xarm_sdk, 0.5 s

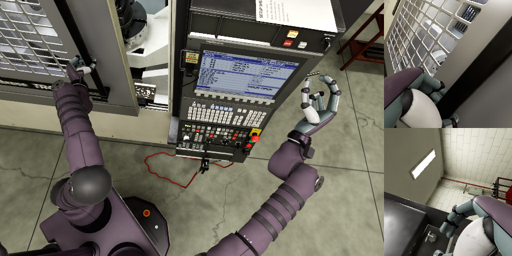R 796 -97 1589, 37 77 52, 88 -46 7, 30, tips 15 19 140, 24 64 141, 6 64 141, -8 32 71, -22 31 63. L 416 579 1283, 86 41 -31, 43 -90 0, 3, tips 15 -33 138, 21 -53 142, 3 -49 140, -13 -66 136, -28 -65 121. Camera 262 -135 2081, 33 26 -91, 77 -64 9
right.set_servo_cartesian([795.9, -97.0, 1588.8, 7.1, -58.5, -123.8])
right.set_gripper_position(224)
right.move_thumb(15.2, 19.1, 139.9)
right.move_index(23.7, 64.4, 140.7)
right.move_middle(6.0, 63.9, 140.6)
right.move_ring(-8.4, 32.1, 70.5)
right.move_little(-22.2, 31.3, 62.8)
left.set_servo_cartesian([415.6, 579.1, 1282.8, -179.2, -72.2, 25.0])
left.set_gripper_position(22)
left.move_thumb(15.4, -32.9, 137.8)
left.move_index(21.4, -53.0, 141.6)
left.move_middle(3.4, -48.6, 140.4)
left.move_ring(-12.6, -66.3, 136.3)
left.move_little(-28.0, -64.6, 120.7)

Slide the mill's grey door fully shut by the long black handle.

right.set_servo_cartesian([797.0, -96.4, 1588.7, 7.0, -58.4, -123.6])
right.set_gripper_position(222)
right.move_thumb(15.2, 19.4, 139.9)
right.move_index(23.9, 64.0, 140.8)
right.move_middle(5.9, 64.1, 140.7)
right.move_ring(-8.4, 32.1, 70.6)
left.set_servo_cartesian([494.6, 501.7, 1282.6, -180.3, -72.6, 25.7])
left.set_gripper_position(0)
left.move_thumb(17.5, -54.5, 129.6)
left.move_index(18.8, -30.8, 132.1)
left.move_middle(4.1, -39.1, 136.1)
left.move_ring(-11.7, -60.4, 135.1)
left.move_little(-28.0, -63.6, 120.4)
